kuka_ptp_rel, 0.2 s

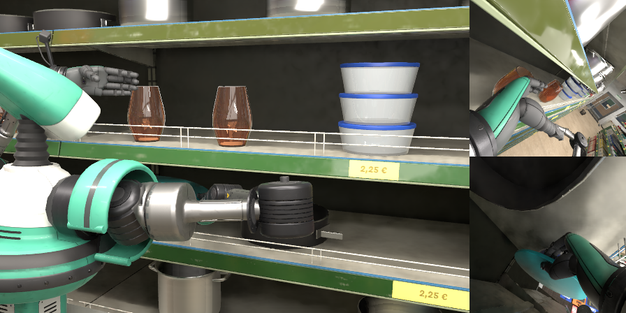R joints -48 98 45 131 -84 17 -9, 485 -140 86, 64 75 20, 13 15 -98, 2, tips 17 39 124, 21 58 126, 5 56 125, -12 53 121, -28 52 109. L joints 86 43 -25 126 94 -59 106, 305 -6 428, -26 -96 -12, -96 26 -3, 96, tips 15 12 123, 21 -106 124, 4 -106 125, -13 -107 122, -28 -104 102. Torso joints 292. Camera -651 -717 424, 91 37 -17, 38 -93 0

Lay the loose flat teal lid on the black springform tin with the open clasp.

R: PTP_REL {A1 1.49, A2 -6.93, A3 0.26, A4 1.76, A5 2.27, A6 4.56, A7 -4.39}
R: GRIP(0.0)
R: SET_index({index_x -0.1, index_y -0.5, index_z -1.1})
L: PTP_REL {A1 0.23, A2 -0.10, A3 -0.14, A4 0.09, A5 -0.17, A6 -0.03, A7 0.27}
